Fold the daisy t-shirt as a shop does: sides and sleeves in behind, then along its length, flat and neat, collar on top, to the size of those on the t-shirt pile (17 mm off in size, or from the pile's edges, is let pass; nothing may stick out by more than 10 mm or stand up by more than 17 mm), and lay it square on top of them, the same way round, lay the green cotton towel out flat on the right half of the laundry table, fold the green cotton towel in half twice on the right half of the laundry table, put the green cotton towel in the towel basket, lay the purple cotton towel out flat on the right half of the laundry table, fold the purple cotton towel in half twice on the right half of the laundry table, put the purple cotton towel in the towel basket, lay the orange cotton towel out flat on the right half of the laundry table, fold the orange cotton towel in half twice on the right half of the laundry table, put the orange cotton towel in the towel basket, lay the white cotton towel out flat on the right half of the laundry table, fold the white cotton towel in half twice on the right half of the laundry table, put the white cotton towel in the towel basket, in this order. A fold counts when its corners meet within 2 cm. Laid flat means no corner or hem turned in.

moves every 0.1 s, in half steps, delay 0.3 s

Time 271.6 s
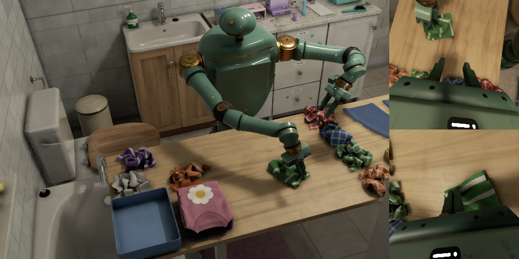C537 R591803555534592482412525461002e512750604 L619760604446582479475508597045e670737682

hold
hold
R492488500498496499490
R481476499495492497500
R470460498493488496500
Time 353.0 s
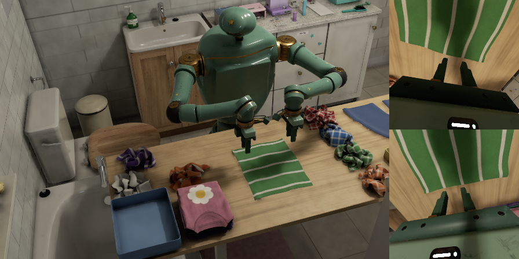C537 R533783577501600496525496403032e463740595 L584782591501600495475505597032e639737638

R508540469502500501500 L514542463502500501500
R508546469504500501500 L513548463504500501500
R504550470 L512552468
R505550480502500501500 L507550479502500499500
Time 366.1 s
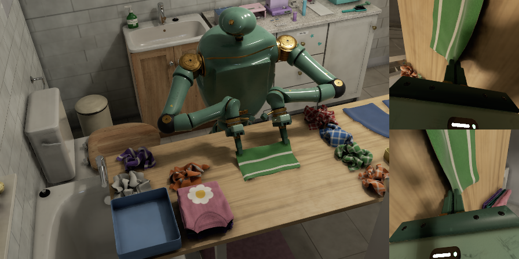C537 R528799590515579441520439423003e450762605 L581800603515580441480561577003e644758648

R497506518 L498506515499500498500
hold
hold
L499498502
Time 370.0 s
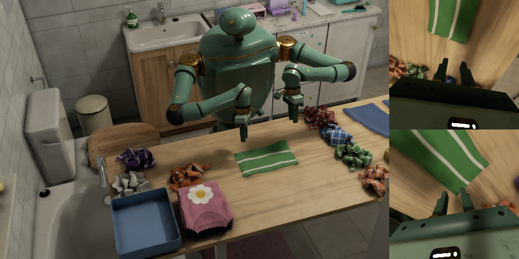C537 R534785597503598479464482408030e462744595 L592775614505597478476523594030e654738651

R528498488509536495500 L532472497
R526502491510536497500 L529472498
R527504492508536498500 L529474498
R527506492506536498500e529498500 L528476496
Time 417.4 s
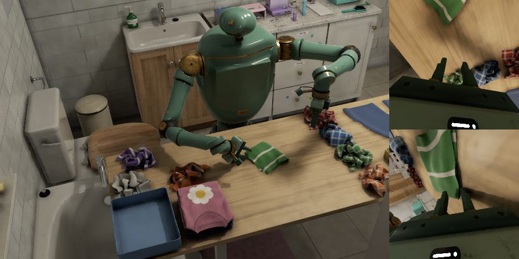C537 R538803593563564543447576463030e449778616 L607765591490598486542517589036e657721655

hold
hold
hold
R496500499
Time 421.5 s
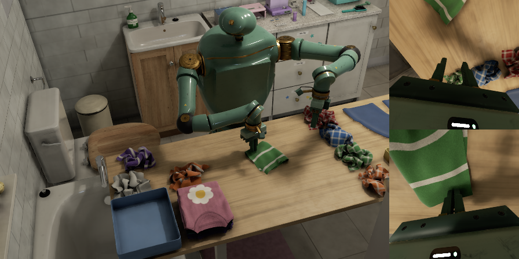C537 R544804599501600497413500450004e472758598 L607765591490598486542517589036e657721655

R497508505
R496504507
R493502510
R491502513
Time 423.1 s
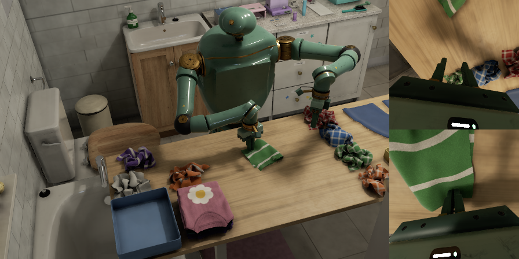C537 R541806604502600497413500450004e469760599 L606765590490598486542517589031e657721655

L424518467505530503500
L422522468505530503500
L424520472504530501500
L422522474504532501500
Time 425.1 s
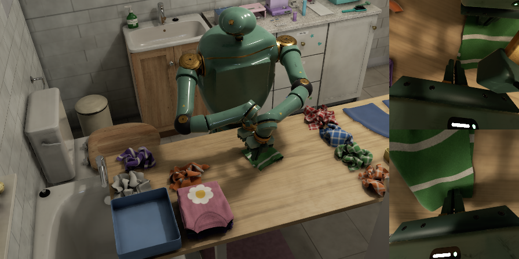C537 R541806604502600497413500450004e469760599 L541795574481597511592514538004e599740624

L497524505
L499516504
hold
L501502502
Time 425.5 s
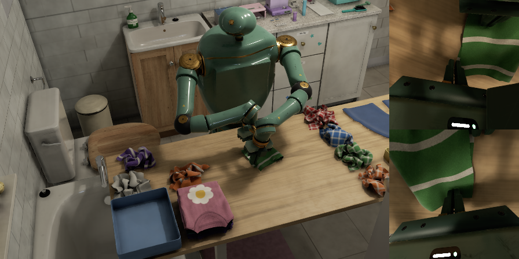C537 R541806604502600497413500450004e469760599 L540802576481597511592514538004e599744624

hold
hold
hold
L495502504500492500500
L491508507500486500500
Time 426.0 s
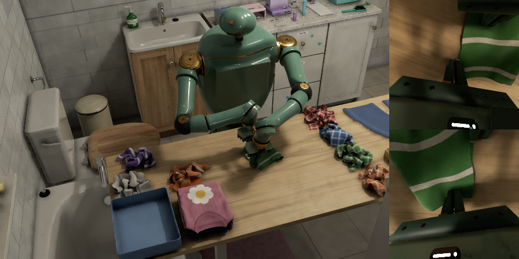C537 R541806604502600497413500450004e469760599 L540803576481597511592514538004e599746625

L493510506500486500500
L495510504500488500500
L499508502
L500506500
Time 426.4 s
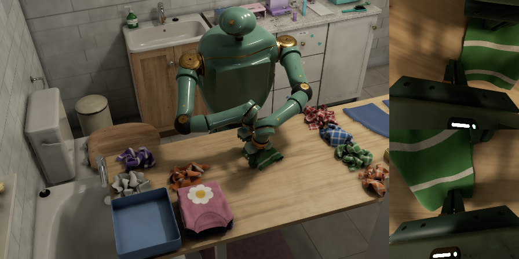C537 R541806604502600497413500450004e469760599 L539805577480597510589514544004e599746625

L502506499
L500506500
hold
hold
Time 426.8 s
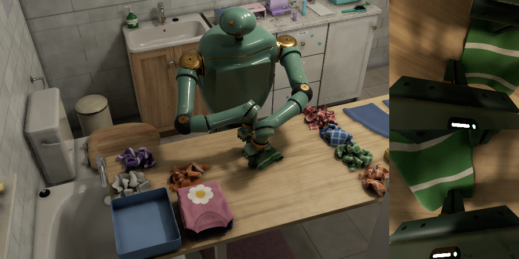C537 R541806604502600497413500450004e469760599 L539806577480597509587514547004e600747625

R497504505
R494502510
R494502514
R496502514
R496502514
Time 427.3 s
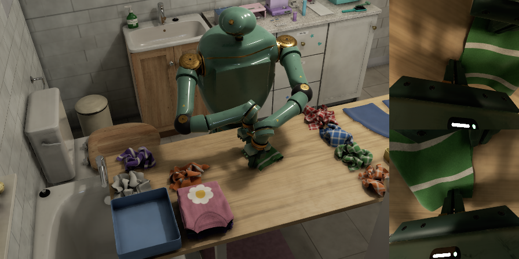C537 R541806604502600497413500450004e469760599 L539806577480597509587514547004e600748625

R493502512
R493502512
R493504512
R494504510
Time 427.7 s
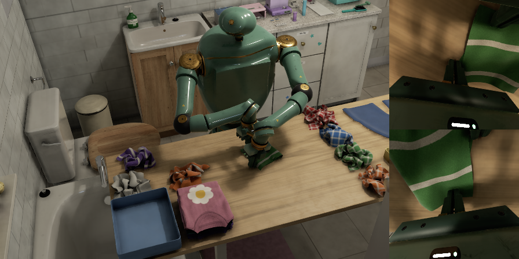C537 R540806607502600497413500450004e468759599 L539806577480597509587514547004e600748625

R494502510
R493502512
R494502514
R495502512
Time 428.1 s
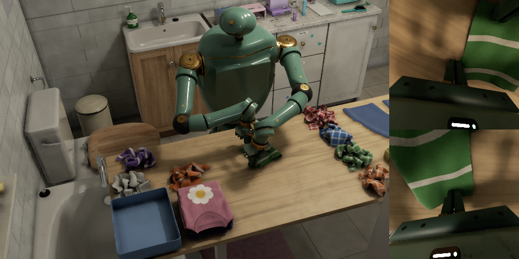C537 R539806608502600497413500450004e467759599 L539806577480597509587514547004e600748625

R494502510
R496502507
Re499508502
hold
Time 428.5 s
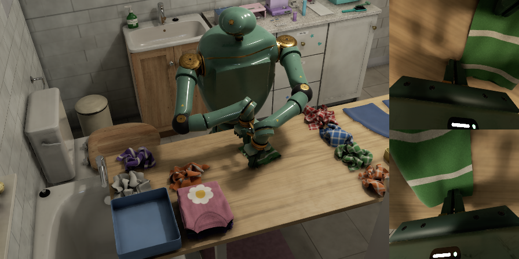C537 R538806610502600497413500450004e467759599 L539806577480597509587514547004e600748625

hold
hold
R501494502500502500532 L498502501500500500540
R499486504 L498496499500500500540
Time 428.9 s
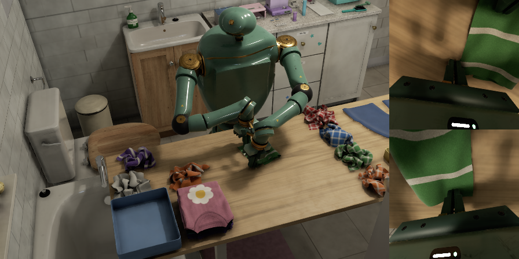C537 R538806611502600497413500450004e466760599 L539806577480597509587514547004e600748625

R499478502 L496484499500500500533
R500476500500498500500 L496474501
R500476500500496500500 L498466501498498501500
R500480500500492500500 L502466499498496501500e512474497
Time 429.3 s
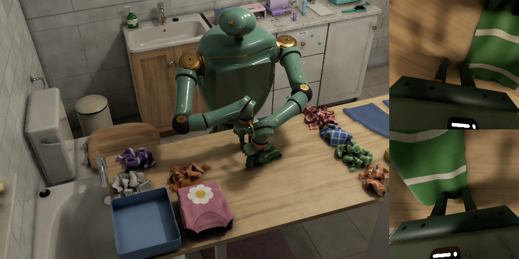C537 R538805612502600497413500451036e466759599 L539806577480598509587514547043e599747625

R499484498501480502500 L506464500498492501500
R498486499501468502500 L515460500498488501500
R494484500501462502500e496504501 L523456500498484501500
R492484500500462500500 L531450500498484501500
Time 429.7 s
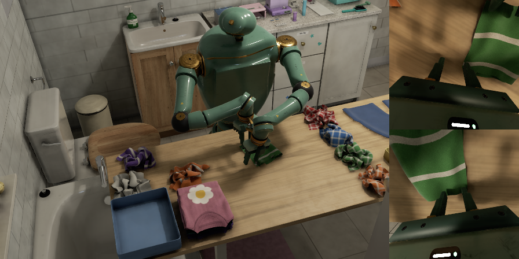C537 R537800611502600497414500448036e467755597 L538800577479598508586514548045e601743624

R491486498498462501500 L537446500498484501500
R490486494499462502500 L539442499498484501500
R490488494499462502500 L542444503498484501500
R491494496501464502500 L544450508498484501500
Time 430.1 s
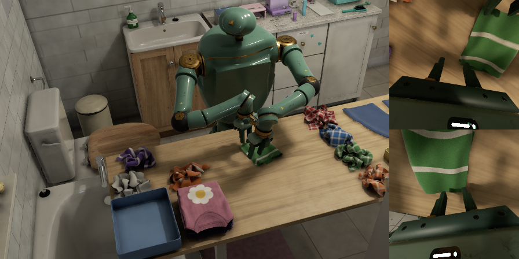C537 R536797611502600498431499428036e466755598 L543790577478598504581516557045e608738624

R494496500500464500500 L543460511502478506500
R496498499498464501500e496514507 L539468512505472511500
R496500499499464502500 L539472512506468515500
R496502499499466502500 L541472513506468515500
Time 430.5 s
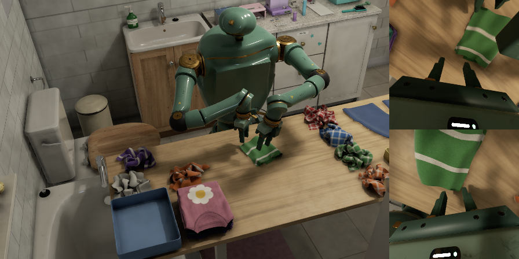C537 R534795610501600497453498412036e464755598 L552779577478597499573517566045e618731626

R496502499498466501500 L548474516507468517500
R496502499500466500500 L552472517507468517500
R496502501501466502500e500518506 L560472521507466517500
R496502501499466502500 L562472522507468517500
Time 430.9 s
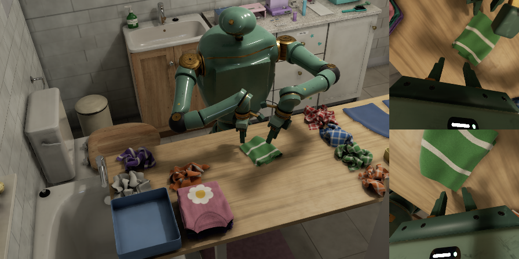C537 R533795609501600497479497402036e463757599 L561772579469595496554521581045e630728631

R498504501498464501500 L568474520507468517500
R498504499498464501500 L572474519507468517500
R496506499499466502500 L573476523507466517500
R496506499499466502500 L576476528507466517500
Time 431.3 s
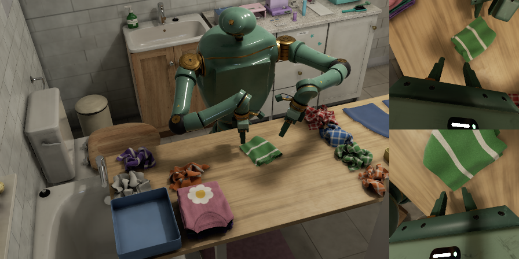C537 R533796609501600497504497400036e463760600 L573767583458591491530522593045e644728641

R496506499500466500500 L579476530506468515500e552492573
R496508501500468500500 L576476528506470515500
R496506501499474502500 L562482522506476513500
R498504501498482501500e498498501 L544488517505484509500
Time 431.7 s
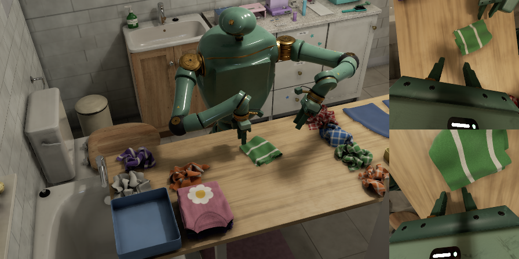C537 R532797609501600497533497406036e462764602 L591761589450585483499520598045e660728659

R500502500500492500500 L524496510
R498500499500498500500 L507498504
R498500501
hold
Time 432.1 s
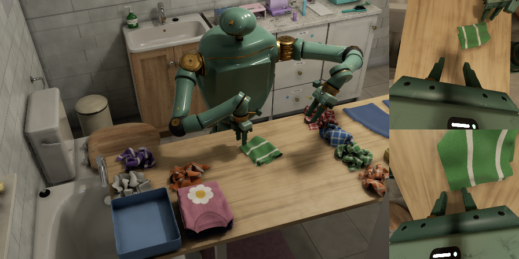C537 R532798609501600497548497413036e462765603 L603757593446581477483516597045e665728668

hold
R501508504
R504518507
R505522509
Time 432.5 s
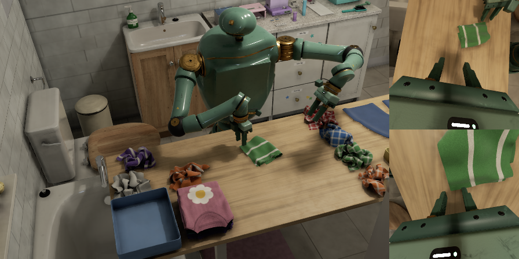C537 R531798608501600497549497413036e462765602 L604757593446581478482515597045e665728669

R502522508
R501520504
R499518502498500499500
R500514500
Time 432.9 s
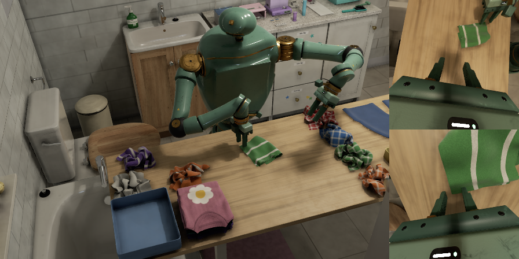C537 R532802610501600497549497413036e462767604 L604757593446581478483515597045e665728668

R500510500
R500508500
R500508500
hold
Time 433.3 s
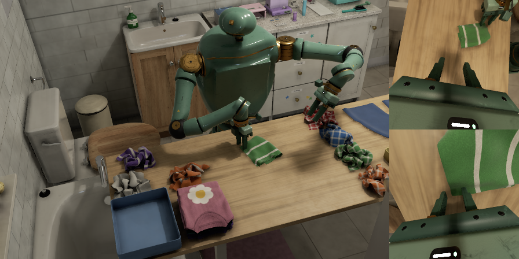C537 R532806610502600496549496413036e462771606 L604757593446581478483515597045e665728668

R498504501
hold
hold
R500504500501500502496
R501504498
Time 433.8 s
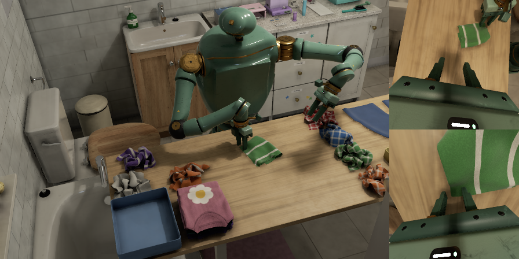C537 R532807610502600496549495413036e462772607 L604757593446581478483515597045e665728668

R501504496
R501504496502500499496
R501506496
R499506496501500502496e504508507
R501506496
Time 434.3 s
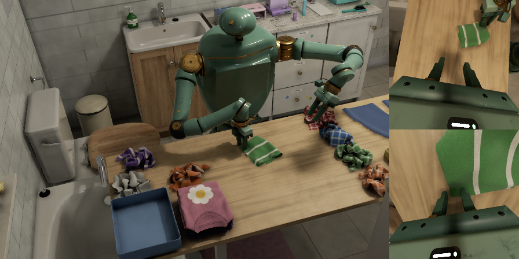C537 R533807609502600496549495413027e462772607 L604757593446581478483515597045e665728668

R501506498501500502496
R501506498
R501506498500500500496
R501504496
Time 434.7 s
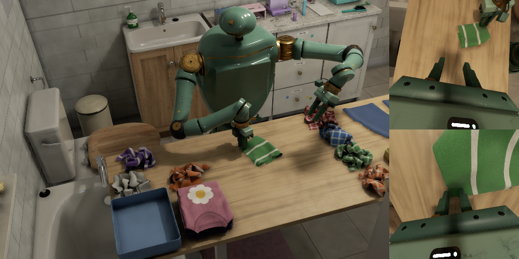C537 R533807608502600496549495413021e462773607 L604757593446581478482515597045e665727669

R501504496501500502496
R501506496
R501506496500500500496
R503506495
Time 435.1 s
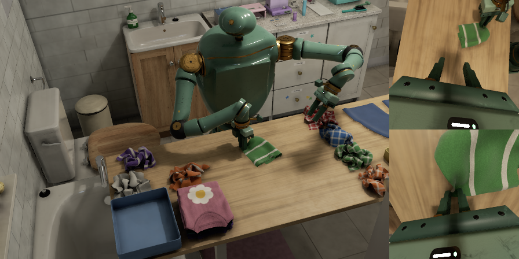C537 R533807608502600496549495413014e463773607 L604757593446581478483515597045e665728669

hold
R501506498
R499506498501500502497
hold
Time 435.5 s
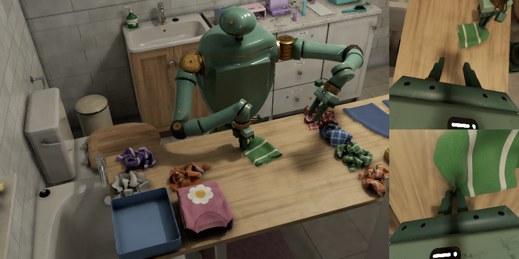C537 R534807607502600496550495413013e463773607 L604757593446581478483515597045e665728669

R500506500500500500497
hold
R500506500500500500497
L500500500
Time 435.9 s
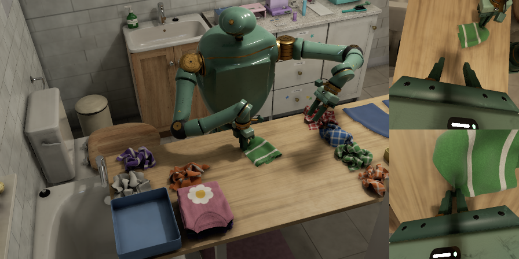C537 R534807607502600496550496413011e463772607 L604757593446581478483515597045e665728669

R501506502500500500497
hold
hold
hold
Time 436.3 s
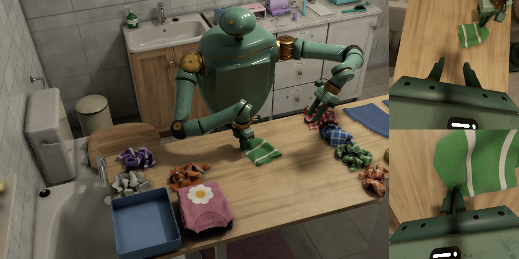C537 R534807606502600496550495413002e463773607 L604757593446581478483515597045e665728669

R498506501501500502497
hold
hold
R501506502500500500504
R501504502
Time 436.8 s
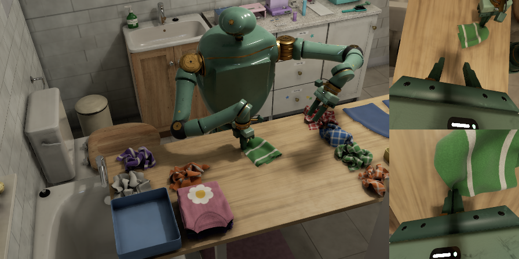C537 R534807606502600496550495413002e463772607 L604757593446581478483515597045e665728669

R500500500
R502494499501502502500
R504486499
R506478498500504500500
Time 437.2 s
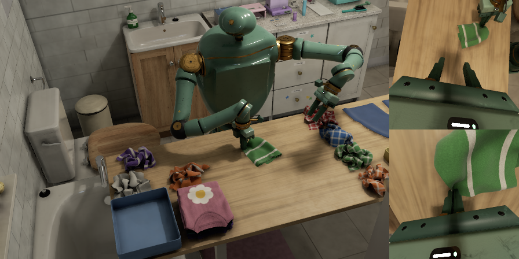C537 R534807606502600496550495413002e463772607 L604757593446581478483515597045e665728669

R506474498
R505472496
R503472497500502500500
R504472499500504500500
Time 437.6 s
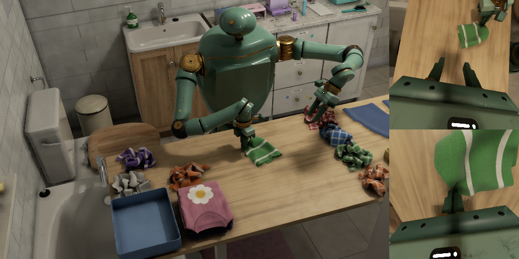C537 R535804606501600496548496412002e464769605 L604757593446581478483515597045e665728669

R502474499
R504474499502502499500e506484490
R504480499
R502488499500502500500
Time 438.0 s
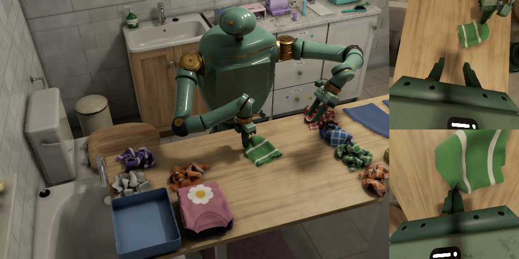C537 R536798605501600496546495411002e466764601 L604757593446581478483515597045e665728669

R500494500
R500496500
hold
hold
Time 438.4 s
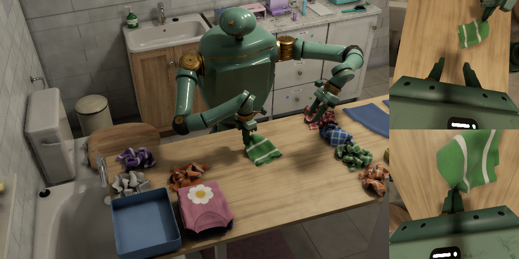C537 R536794605502600496545496411002e467761600 L604757593446581478483515597045e665728668

hold
R507490504499502498500 L501500502499498504500
R514478506499504498500 L501502502501498510500
R521464507499504498500 L501504504500500516500
R526454505499504498500 L499504504500500521500
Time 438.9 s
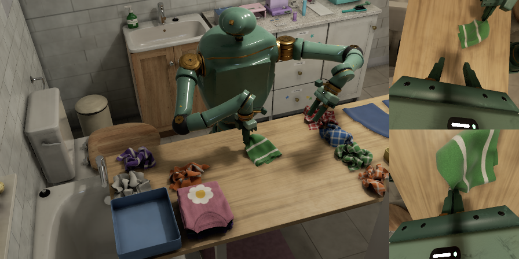C537 R536794605502600496545496411002e467760600 L604757593446581478483515597045e665728668

R527450501499504496500 L499504504500498521500
R525450499501506496500e524464489 L500506506500498521500
R520448497501506496500e520462490 L499508504500500521500
R517446495499504496500e516458489 L499508502499500519500
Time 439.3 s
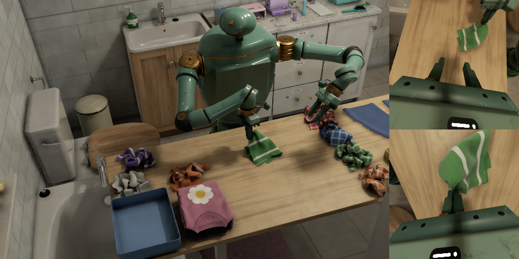C537 R541787606503600495542495410002e471753597 L604758593438575477480513597045e666731671

R514446492496504495500e510460491 L499510502499498519500
R513448488496506493500e505466495 L497508503499498519500
R513448486497506490500e503470497 L493508504499500519500
R514448482497504490500e503470497 L493508504499500517500
